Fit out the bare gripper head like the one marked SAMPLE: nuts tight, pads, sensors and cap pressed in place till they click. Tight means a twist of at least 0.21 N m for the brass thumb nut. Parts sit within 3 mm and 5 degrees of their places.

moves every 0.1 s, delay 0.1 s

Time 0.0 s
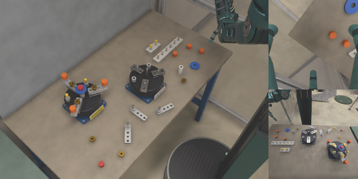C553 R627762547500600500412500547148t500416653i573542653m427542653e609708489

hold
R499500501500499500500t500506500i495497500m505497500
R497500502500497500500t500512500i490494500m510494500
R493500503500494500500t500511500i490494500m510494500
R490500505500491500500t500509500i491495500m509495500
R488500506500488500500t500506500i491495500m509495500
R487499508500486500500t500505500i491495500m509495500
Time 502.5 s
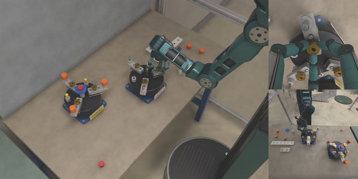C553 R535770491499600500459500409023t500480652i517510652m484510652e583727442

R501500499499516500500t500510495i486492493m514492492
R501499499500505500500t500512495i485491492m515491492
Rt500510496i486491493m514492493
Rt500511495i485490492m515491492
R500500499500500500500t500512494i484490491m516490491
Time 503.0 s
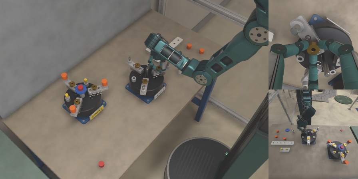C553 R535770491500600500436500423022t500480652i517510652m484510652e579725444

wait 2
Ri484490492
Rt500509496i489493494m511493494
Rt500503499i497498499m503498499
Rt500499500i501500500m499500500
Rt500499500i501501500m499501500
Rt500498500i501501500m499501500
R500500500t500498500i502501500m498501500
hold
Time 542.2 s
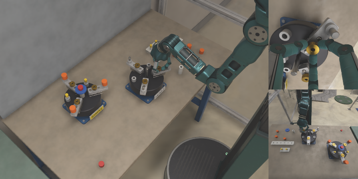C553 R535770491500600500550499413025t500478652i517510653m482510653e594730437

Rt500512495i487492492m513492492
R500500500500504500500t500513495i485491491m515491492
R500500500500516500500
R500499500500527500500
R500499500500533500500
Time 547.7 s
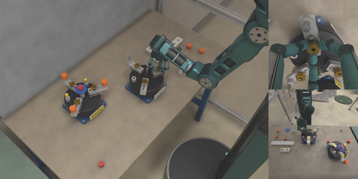C553 R535770491500600500459500409023t500480651i517510652m483510652e583727442

R500499500500517500500
hold
hold
hold
hold
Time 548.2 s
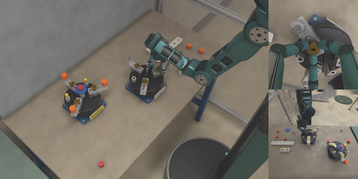C553 R535770491500600500436500423023t500480652i517510652m483510652e580725444

hold
R500499501
hold
hold
Rt500505498i494496497m507495497
Rt500501499i498499499m502499499
Rt500499500i501500500m499500500
Rt500498500i501501500m499501500
R500499500t500498500i501501500m498501500
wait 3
R500501500500496500500
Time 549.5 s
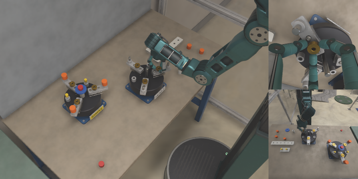C553 R535770492500600500436500423029t500477652i520511652m480511652e579725444

R500501500500480500500
R501501499500465500500
R501500499500459500500
R501500500500459500500m499501500
R501500500500459500500t500499500i501501500
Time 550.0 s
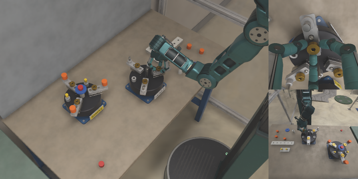C553 R535770491500600500473500404029t500477652i520511652m480511652e585727441

R500500500500458500500t500499501
R500499500500458501500t500499501
R500499500500464501500
R501500500500479501500t500499500
hold
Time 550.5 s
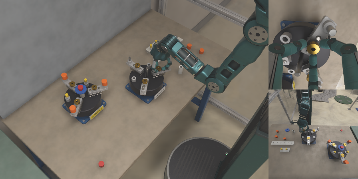C553 R535770491500600500544499410031t500476653i521512652m479512653e594730438

Ri501500500
hold
hold
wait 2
R501501499
hold
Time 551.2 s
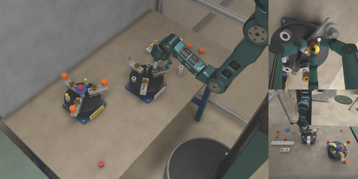C553 R535770491500600500549500413033t500475652i521512652m479512653e595730437

R500500500
hold
Rt500501500m501499500
Rt500505500i496498500m504497500
hold
Rt500505500i496498500m505497500
Rt500499500i496498500m501500500
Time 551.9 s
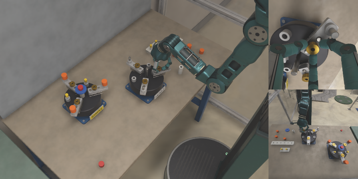C553 R535770491500600500549500413027t500478653i519511652m481511653e595730437

R500500500500509499500t500499499i496498500
R500501500500523499500t500504499i498499499m504498498
R499501500500531500500t500510497i492496496m511494495
R499501500501533500500t500512496i489493494m515491493
R499501500500534500500
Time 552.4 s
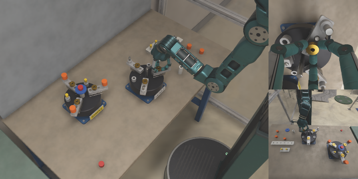C553 R535770491500600499524499403024t500479653i517510652m482510653e592729438

R500500501500534500500t500512495i487493493m516491492
R500500501500533499500t500513494i486492492m517491491
R500500501500533499500t500514493i485492491m518490490
R500500501500533500500t500514494
R500500501500533500500i485492492
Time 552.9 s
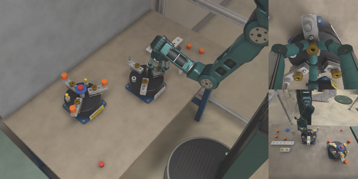C553 R535770491500600500464500407022t500480652i516509652m483510653e584727441

R500500501500524499500
R500500501499511499500
hold
hold
Rt500509496i490495495m512494494
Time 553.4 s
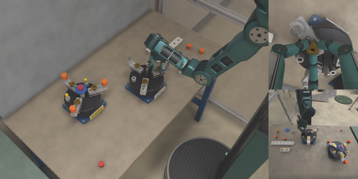C553 R535770491500600500435500424022t500480652i516509652m483510653e579725444

R501500501500500500500t500502499i498499499m503498499
Rt500499500i501500500m499500500
Rt500498500i501501500
Rt500498500i501501500m499501500
Rt500497500i502501500m498501500
Rt500497500i502501500
Rm498501499
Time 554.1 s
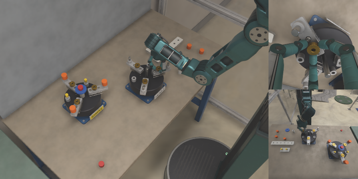C553 R535770491500600500435500424028t500477653i519511652m480512653e579725444

hold
Ri501501500
hold
R499500500i501501500
R499500500500495500500
R499499500500480500500
R500500500500465500500
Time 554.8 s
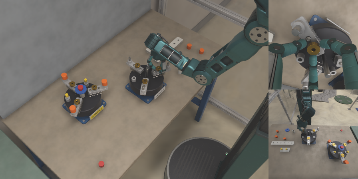C553 R535770492500600500437500422033t500475653i521512652m478513652e580725444

R501500500500459500500
R501500500500458501500
R500500500500458501500
R500501500500458501500
R500501500500458500500
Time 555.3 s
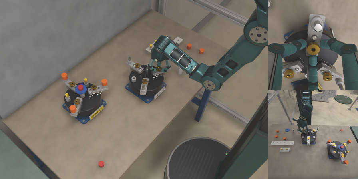C553 R535770491500600499503499400033t500475653i521512652m478513652e589729439

R500500500501463500500
R500500500501479501500
R500500500500493501500
R500500500
hold
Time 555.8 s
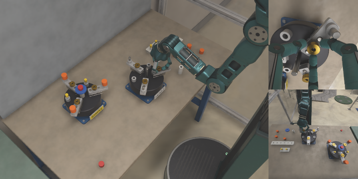C553 R535770491500600500550500414033t500475653i521512652m478513652e594730437

Rt500503500i498499500m502499500
Rt500505500i496498500m503498500
Rt500505500
Rt500505500i496497500m504498500
Rt500501500i495497500
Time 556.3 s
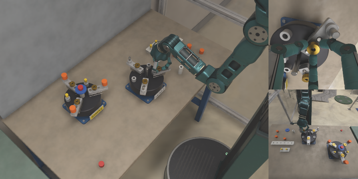C553 R535770491500600500550500413028t500479653i520512653m481511652e594730437

R500501500t500500499i494497499m499500500
R500501500500502500500i494496499
R500502500500514500500i493496499
R499502500500526500500i493496499
R499501500500532500500t500503499i496498498m503498499
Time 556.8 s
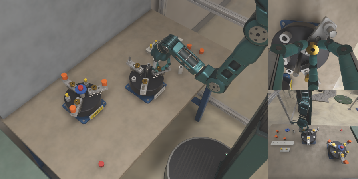C553 R535770491500600500538500408026t500479652i516510654m480511652e594730438

R498500499500533500500t500508497i490494494m509495496
R498500499500534500500t500512495i484491490m515491493
R498499500500534500500t500513494i483490490m516491492
R498499501500534500500m514492493
R498499501500534500500t500513494
